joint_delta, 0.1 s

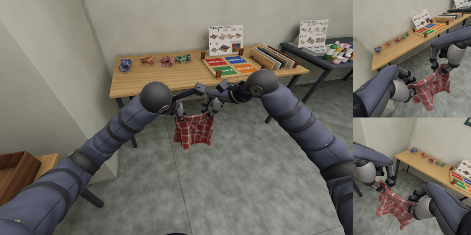R joints 53 40 -40 113 62 -82 39, 532 -116 301, -11 28 -95, 94 34 0, 0, tips 15 39 124, 23 54 126, 6 55 125, -10 42 58, -21 41 52. L joints 53 12 -47 116 27 -105 71, 511 -20 301, 2 -30 -95, -100 -6 0, 0, tips 16 -41 123, 24 -55 125, 5 -55 125, -11 -43 56, -22 -42 51. Torso joints 773. Base. Head 0 45. Camera 134 0 687, 70 0 -71, 0 -100 0

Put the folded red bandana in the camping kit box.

R501499499498499500499499t500506498i500497499m500497499r500500500l500500500 L500501501499500502499500t500490496i499506498m500507497r500500500l501501501 B501500502
